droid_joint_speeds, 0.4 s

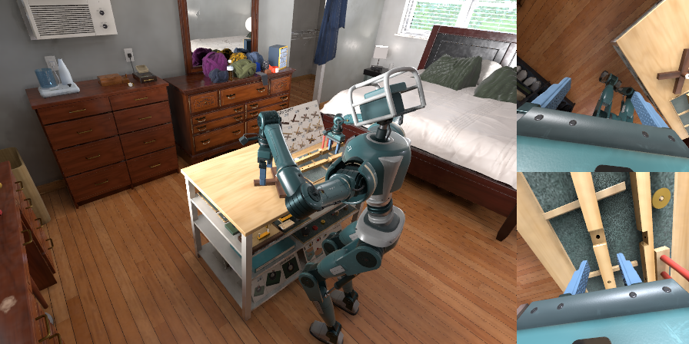R joints 88 87 -101 104 -93 78 -53, 370 -472 92, 0 0 -100, 94 -35 0, 50. L joints 167 76 -132 112 -61 115 -121, 309 382 387, 0 0 -100, 39 -92 0, 110. Torso joints 377. Base. Camera -181 1126 978, 48 -68 -55, -81 -59 3

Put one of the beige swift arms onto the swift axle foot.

[-0.16, -0.06, -0.08, -0.05, -0.06, -0.23, 0.03, 0.54, 0.00, 0.00, 0.00, 0.00, 0.00, 0.00, 0.00, 0.00, 0.000, 0.000, 0.000, 0.000]
